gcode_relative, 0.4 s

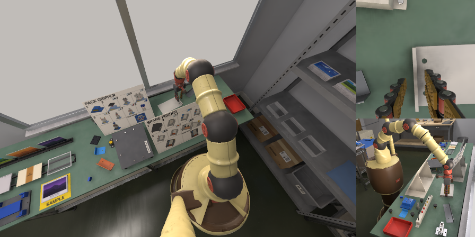R 734 78 44, 0 0 -100, -40 92 0, 30. Base. Camera 46 184 953, 47 -7 -88, -13 -99 0

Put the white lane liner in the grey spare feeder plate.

G91 G1 X0.9 Y0.6 Z-16.9
